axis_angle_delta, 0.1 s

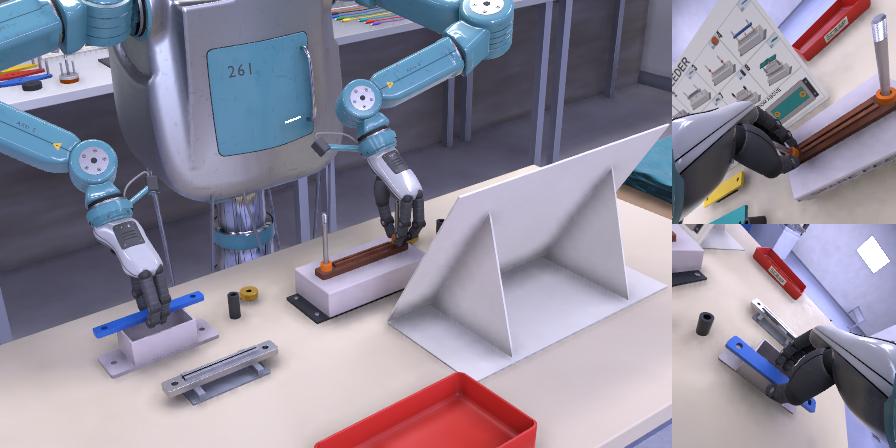R 356 -344 59, 0 0 -100, 100 -1 0, 32, tips 15 23 125, 23 70 126, 6 71 126. L 420 68 78, 0 0 -100, -99 -13 0, 10, tips 15 -30 124, 25 -55 126, 6 -55 125. Base. Camera 1396 -706 713, -75 50 -44, 57 82 -3

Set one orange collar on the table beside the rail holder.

right position: 0.0 0.3 0.8; rotation: -0.27 0.61 0.74 0.2; gripper: 3.2; thumb: 0.0 0.0 0.0; index: 0.0 0.0 0.0; middle: 0.0 0.0 0.0
left position: 0.0 0.0 2.2; gripper: 0.0; thumb: 0.1 -1.2 -0.3; index: -0.2 0.9 -0.3; middle: 0.0 0.5 -0.2
base: 0.0 0.0 0.0
